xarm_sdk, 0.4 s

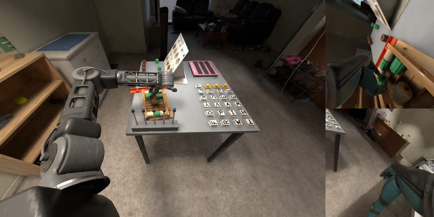R 433 -365 162, 0 0 -100, 100 0 0, 96, tips 15 -12 123, 21 106 124, 4 106 125, -13 107 122. L 374 616 58, -52 16 -84, -29 -96 0, 17, tips 16 -25 125, 15 -69 125, 7 -45 63, -10 -44 55. Base. Head 63 49. Camera 195 70 556, 30 59 -75, 89 -45 0
right.set_servo_cartesian([432.6, -365.3, 162.4, -180.0, 0.0, 90.0])
right.set_gripper_position(850)
right.move_thumb(14.9, -12.0, 123.1)
right.move_index(21.1, 105.6, 124.2)
right.move_middle(3.9, 106.2, 125.3)
right.move_ring(-12.5, 106.7, 121.6)
left.set_servo_cartesian([374.0, 615.5, 57.8, 179.9, 33.0, -16.9])
left.set_gripper_position(151)
left.move_thumb(15.9, -25.0, 124.5)
left.move_index(15.1, -68.9, 125.3)
left.move_middle(6.5, -45.4, 62.9)
left.move_ring(-9.9, -43.5, 55.5)
base.move(0.0, 0.0, 0.0)
head.move(63.0, 48.7)

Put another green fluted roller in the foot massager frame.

right.set_servo_cartesian([432.8, -365.2, 162.4, -180.0, 0.0, 90.0])
left.set_servo_cartesian([374.0, 615.5, 48.0, 180.0, 33.0, -16.8])
left.set_gripper_position(17)
left.move_thumb(17.2, -40.9, 120.5)
left.move_index(17.2, -54.2, 121.6)
left.move_ring(-9.9, -43.6, 55.5)
head.move(62.9, 48.7)
